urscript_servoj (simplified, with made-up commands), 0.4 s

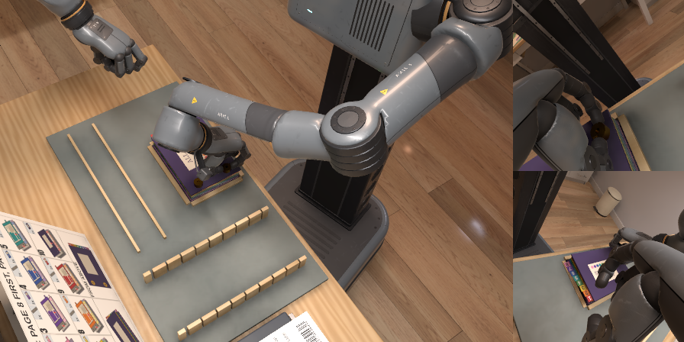R joints 10 99 -35 97 -46 76 64, 378 -366 175, 0 0 -100, -31 95 0, 18, tips 17 22 108, 26 70 109, 6 44 75, -13 40 66. L joints 79 10 -93 81 117 -83 -115, 351 -89 45, -2 0 -100, 97 -24 -2, 6, tips 17 -28 107, 25 -58 109, 6 -45 65, -13 -42 58. Torso joints 729. Camera 903 357 1091, -47 -31 -83, -63 77 6
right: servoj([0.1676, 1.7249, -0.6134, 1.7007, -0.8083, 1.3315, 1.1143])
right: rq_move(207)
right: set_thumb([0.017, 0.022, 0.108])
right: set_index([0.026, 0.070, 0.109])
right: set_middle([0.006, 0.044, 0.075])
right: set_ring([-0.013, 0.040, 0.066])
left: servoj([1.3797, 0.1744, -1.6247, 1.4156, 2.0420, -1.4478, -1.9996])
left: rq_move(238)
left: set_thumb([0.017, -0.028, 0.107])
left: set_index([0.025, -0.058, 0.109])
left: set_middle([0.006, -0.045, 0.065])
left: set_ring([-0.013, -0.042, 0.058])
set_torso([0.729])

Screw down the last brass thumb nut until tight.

right: servoj([0.1700, 1.7225, -0.6137, 1.6994, -0.8102, 1.3334, 1.1165])
left: servoj([1.3943, 0.1092, -1.6413, 1.3890, 1.9841, -1.5538, -2.1681])
left: rq_move(255)
left: set_thumb([0.018, -0.032, 0.105])
left: set_index([0.024, -0.051, 0.106])
left: set_middle([0.006, -0.045, 0.064])
left: set_ring([-0.013, -0.043, 0.056])
